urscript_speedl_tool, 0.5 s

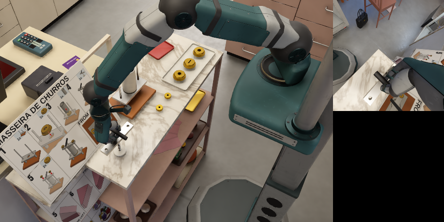R -175 994 687, 32 80 51, -43 60 -68, 8, tips 16 34 124, 21 57 125, 4 57 124. Base. Camera 1135, 0 78 62, 100 0 0

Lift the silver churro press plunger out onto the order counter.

speedl(in_tool([-0.009, -0.002, 0.002, 0.00, 0.00, 0.00]), a=5)
rq_move(255)
set_thumb([-0.002, -0.037, 0.013])
set_index([0.003, 0.025, 0.010])
set_middle([-0.001, 0.010, 0.005])
set_base([0.000, 0.000, 0.000])
